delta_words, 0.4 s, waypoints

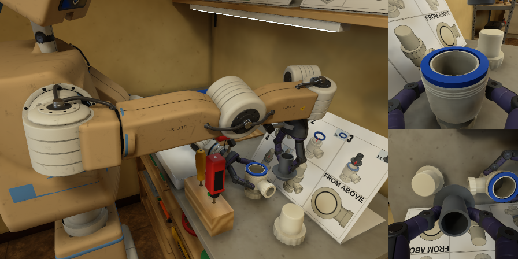R 245 432 617, -1 100 0, -33 0 94, 28, tips 0 -21 145, 0 23 146. L 197 564 717, 77 26 -59, -61 0 -79, 62, tips 0 42 146, 0 -36 146. Base. Camera 624, -1 47 88, 100 1 0

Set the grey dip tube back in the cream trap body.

R left 14 down 3 away 23 ccw 2 close 15t500528487i500459477 L right 0 close 15t500467492i500546482 B500500500
